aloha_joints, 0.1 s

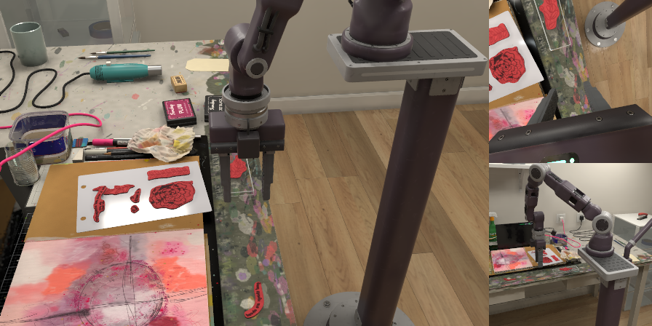R joints -56 52 -17 115 41 20 98, 374 207 80, -1 -1 -100, -100 3 0, 53. Camera 446 834 608, -9 -80 -60, -99 11 0
[-0.977, 0.903, -0.289, 2.004, 0.724, 0.345, 1.702, 0.48]

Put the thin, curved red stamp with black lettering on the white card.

[-1.079, 0.935, -0.284, 1.870, 0.598, 0.422, 1.971, 0.48]
